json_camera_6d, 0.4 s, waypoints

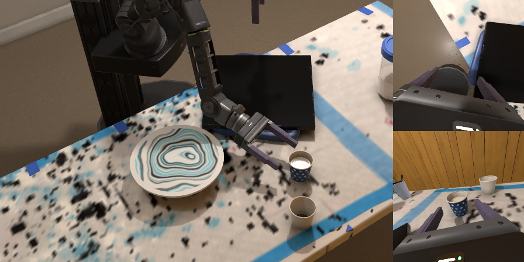R 257 68 1634, 78 57 -24, -60 61 -52, 91. L 219 -427 1972, 8 69 72, -23 71 -66, 110. Camera 1298, -8 -69 -71
{"right": {"position": [0.257, 0.068, 1.634], "rotation": [0.150, -0.550, -0.822, -0.604, 0.607, -0.516], "gripper": 0.091}, "left": {"position": [0.219, -0.427, 1.972], "rotation": [0.970, 0.110, -0.218, -0.230, 0.711, -0.664], "gripper": 0.110}}

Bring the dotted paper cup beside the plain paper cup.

{"right": {"position": [0.259, 0.077, 1.643], "rotation": [0.151, -0.549, -0.822, -0.604, 0.607, -0.516], "gripper": 0.091}, "left": {"position": [0.220, -0.419, 1.980], "rotation": [0.970, 0.110, -0.217, -0.230, 0.711, -0.664], "gripper": 0.110}}
